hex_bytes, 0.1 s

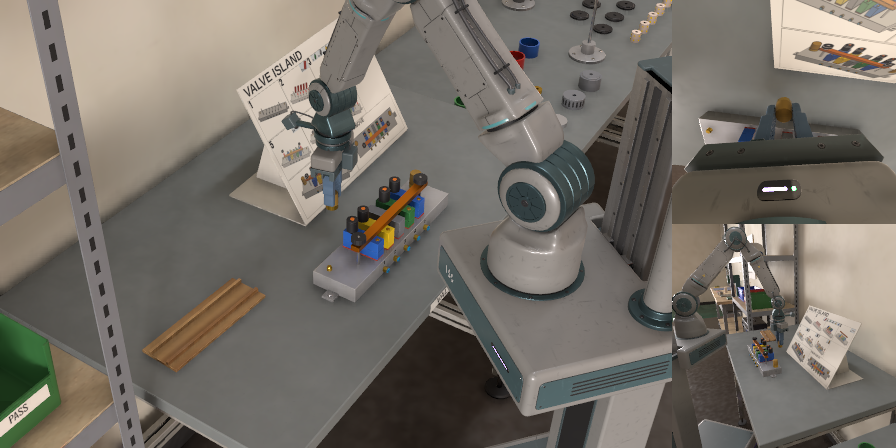R -6 1065 1456, 0 100 0, 34 0 94, 23. Base. Camera 1148, 0 62 79, 100 0 0

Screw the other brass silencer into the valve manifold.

8347747E48018035BEFF8800800800
